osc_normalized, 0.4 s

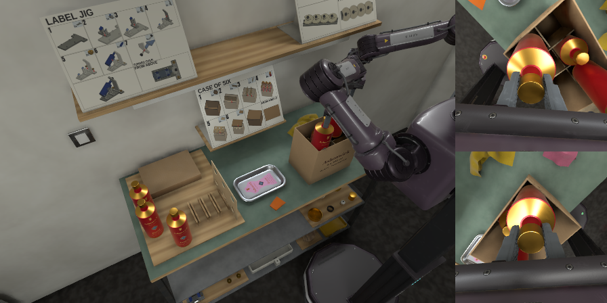R 534 -90 379, 0 0 -100, -70 -71 0, 31. L 446 86 378, 0 0 -100, 71 -71 0, 32. Base. Camera -186 831 1214, 61 -27 -75, -44 -89 -4

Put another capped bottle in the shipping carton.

[-0.004, 0.006, -0.057, 0.000, 0.000, 0.000, 1.00, -0.003, 0.002, -0.057, 0.000, 0.000, 0.000, 1.00, 0.000, 0.000, 0.000]
